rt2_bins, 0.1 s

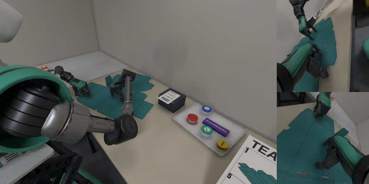R 532 -47 16, 1 1 -100, 18 98 1, 51, tips 15 0 124, 15 89 125, 6 44 73, -10 41 65, -21 40 58. L 443 167 1, 5 -15 -99, -30 94 -16, 28, tips 15 -17 107, 16 -76 107, 6 -44 74, -10 -40 66, -22 -39 60. Base. Camera -36 -558 576, 70 43 -57, 51 -86 -2

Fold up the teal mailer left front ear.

0 128 128 128 128 128 128 123 128 128 128 128 128 128 128 128 128 128 128 128 128 128 128 128 128 129 128 128 128 183 128 128 128 128 128 128 128 128 128 128 128 128 128 128 128 128 128 128
